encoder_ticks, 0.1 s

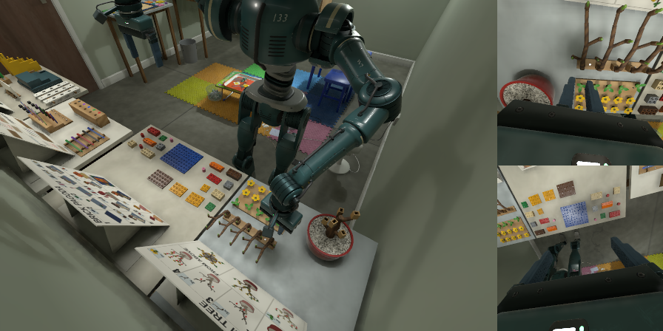R joints -24 138 32 108 -49 77 -143, 408 -266 455, 0 0 -100, 0 -100 0, 110. L joints 86 43 -117 69 99 -62 17, 537 329 134, 0 0 -100, -15 -99 0, 20. Torso joints 492. Base. Camera 839 421 779, -54 -36 -76, -56 83 1
1775,3613,2416,3275,1488,2927,417,110,3030,2532,718,2837,3171,1347,2236,20,492,0,0,2048

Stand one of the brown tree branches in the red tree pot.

1775,3613,2416,3277,1487,2926,418,110,2989,2492,702,2781,3183,1389,2318,20,493,0,0,2048
